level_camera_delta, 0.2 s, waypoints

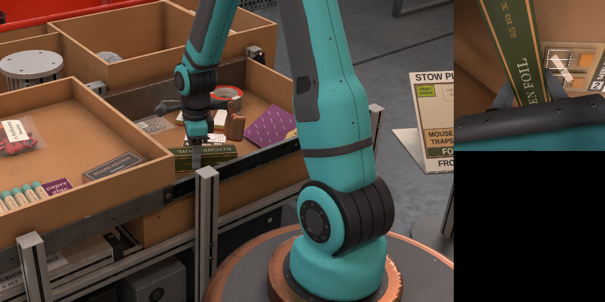R -57 832 1342, -1 100 -1, -18 1 98, 50. Base. Camera 891, 2 52 86, 100 -3 0

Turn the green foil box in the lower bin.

R526506467501459499490 B500500500
